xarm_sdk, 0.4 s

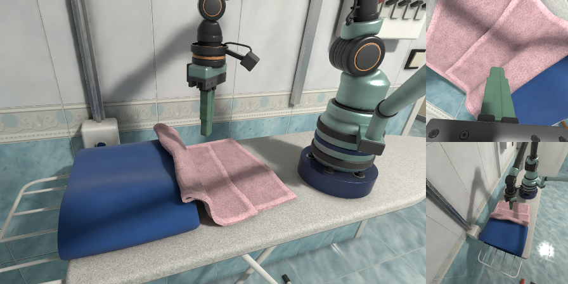R 281 172 1014, 0 0 -100, 7 100 0, 0. Camera 69 610 1244, 36 -81 -47, -90 -43 5
arm.set_servo_cartesian([280.6, 172.2, 1013.8, -179.9, -0.1, 176.0])
arm.set_gripper_position(0)

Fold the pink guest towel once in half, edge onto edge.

arm.set_servo_cartesian([280.7, 84.7, 992.1, -180.1, -0.3, 193.0])
